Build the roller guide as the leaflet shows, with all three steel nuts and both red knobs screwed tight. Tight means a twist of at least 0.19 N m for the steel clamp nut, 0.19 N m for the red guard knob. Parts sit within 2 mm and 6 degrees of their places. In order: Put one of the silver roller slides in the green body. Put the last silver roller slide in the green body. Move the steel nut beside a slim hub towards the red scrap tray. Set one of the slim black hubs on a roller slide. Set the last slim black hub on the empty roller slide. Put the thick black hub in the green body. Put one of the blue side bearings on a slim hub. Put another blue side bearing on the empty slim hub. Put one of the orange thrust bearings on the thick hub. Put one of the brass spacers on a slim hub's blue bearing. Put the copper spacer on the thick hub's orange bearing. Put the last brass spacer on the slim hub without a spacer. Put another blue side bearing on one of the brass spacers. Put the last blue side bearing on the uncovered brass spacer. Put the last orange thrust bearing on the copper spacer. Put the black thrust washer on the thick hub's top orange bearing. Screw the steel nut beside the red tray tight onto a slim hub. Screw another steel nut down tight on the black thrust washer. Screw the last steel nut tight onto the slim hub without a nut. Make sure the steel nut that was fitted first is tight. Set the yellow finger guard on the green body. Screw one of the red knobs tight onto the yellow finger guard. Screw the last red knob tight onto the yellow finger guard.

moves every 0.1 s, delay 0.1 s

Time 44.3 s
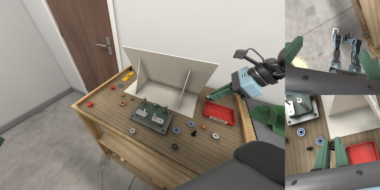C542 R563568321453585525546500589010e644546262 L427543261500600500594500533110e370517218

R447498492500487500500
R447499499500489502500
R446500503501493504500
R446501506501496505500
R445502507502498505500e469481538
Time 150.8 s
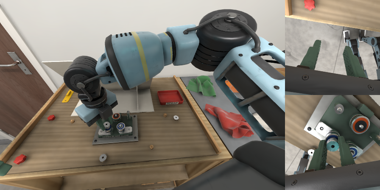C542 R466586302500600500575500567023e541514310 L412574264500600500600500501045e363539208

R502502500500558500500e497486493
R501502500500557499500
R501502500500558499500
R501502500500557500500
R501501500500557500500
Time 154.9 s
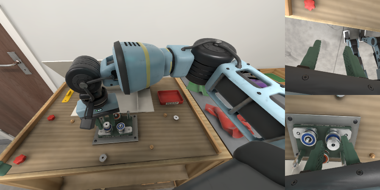C542 R467585302500600500416500446034e543530315 L412574264500600500600500501045e363539208

R500501500500443500500e501504501
R500500500500447500500
R500500499500466500500
R500500499500488500500
R500500500
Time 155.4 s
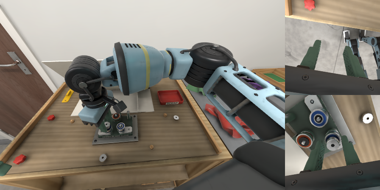C542 R467585301500600500484500401034e543531315 L412574264500600500600500501045e363539208

hold
R500500500500501500466
hold
hold
hold
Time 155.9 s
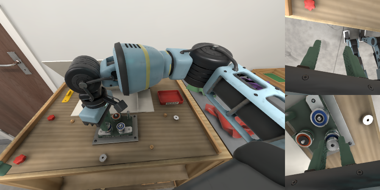C542 R467585301500600500484500401023e543531315 L412574264500600500600500501045e363539208

R500500500500504500500
R500500500500524500500
R500500500500545500500
R500500500500555500500
R500500500500557500500e500492499
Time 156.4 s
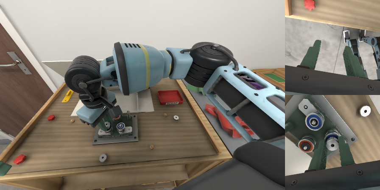C542 R467585301500600500442500418023e543530315 L412574264500600500600500501045e363539208

R500501500500558500500
R500501501500558500500
R500501501500557500500e499492498
R500501501500558500500
R500501501500558500500
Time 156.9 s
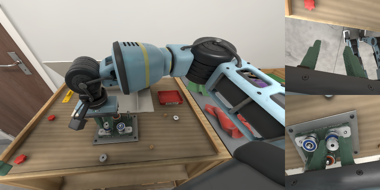C542 R467585301500600500401500513023e543526315 L412574264500600500600500501045e363539208

R501501501500557500500e499489497
R501501501500557500500
R501501501501557499500
R501501500501557499500
R501501500500558500500
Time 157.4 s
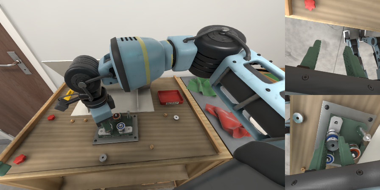C542 R467585301500600500465500594023e542521313 L412573264500600500600500501045e364539208

R501501500500557500500e499488496
R501501500500557499500
R501501500500558499500
R501501500500557500500
R500501500500557500500e497487494
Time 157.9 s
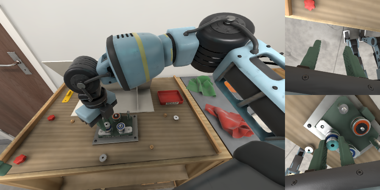C542 R466585302500600500567500574023e542515311 L412574264500600500600500501045e363539208

R500501499500557499500
R500501499500558499500
R500501499500557500500
R500501499500557500500e496483490
R500501499500557500500
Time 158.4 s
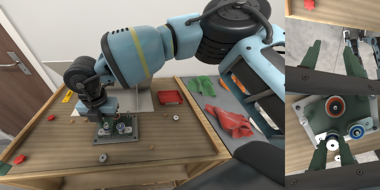C542 R467586302500600500597500476023e540507307 L412574264500600500600500501045e363539208

R500501499500557499500
R500501500500553500500
R499501500500533500500
hold
hold
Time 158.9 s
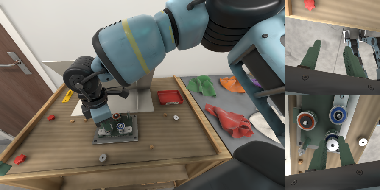C542 R467585302501600500547500412023e538501303 L412574264500600500600500501045e363539208

R499501500500500500500
hold
hold
R499501500500499500515
R499501500500499500511
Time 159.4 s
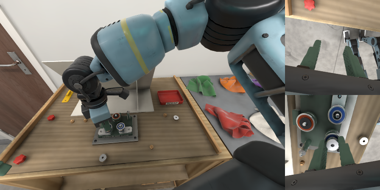C542 R467585302501600500546500411023e538501302 L412574264500600500600500501045e363539208

hold
hold
R500499500500496500500
R500499500499476500500
R500500500499454500500
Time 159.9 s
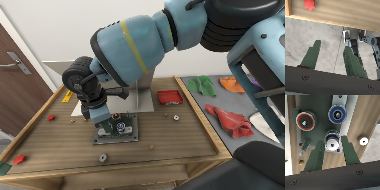C542 R467586302501600500553500415034e538503304 L412574264500600500600500501045e363539208

R501501501500445500500
R500500500500443501500
R500500500500443500500
R500501499500443500500e502511506
R500500500500442500500
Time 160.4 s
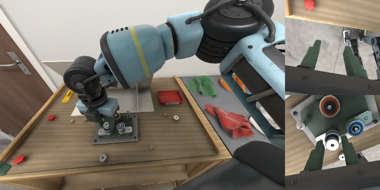C542 R467586302501600500600499504034e541511309 L412574264500600500600500501045e363539208

R501500500500443500500
R501500500500443500500
R500500500500443500500
R499500500500443500500
R499500500500444500500e500509503
